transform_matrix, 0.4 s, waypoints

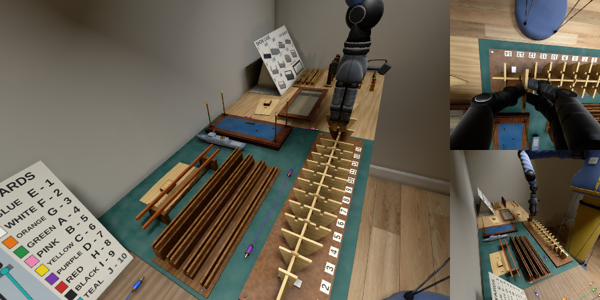R 484 -323 151, 2 10 -99, 20 97 11, 0, tips 0 -11 176, 15 10 177, -15 10 178. Base. Camera 571 337 509, 34 -73 -59, -93 -34 -12
matrix: -0.980 0.197 0.024 0.484 0.199 0.975 0.102 -0.323 -0.004 0.105 -0.994 0.151; gripper: 0.000; thumb: 0.000 -0.011 0.176; index: 0.015 0.010 0.177; middle: -0.015 0.010 0.178
base: 0.000 0.000 0.000

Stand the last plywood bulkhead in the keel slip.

matrix: -0.980 0.197 0.024 0.480 0.198 0.975 0.100 -0.328 -0.004 0.103 -0.995 0.143; thumb: 0.000 0.013 0.163; index: 0.015 -0.008 0.169; middle: -0.015 -0.010 0.168
base: 0.000 0.000 -0.001
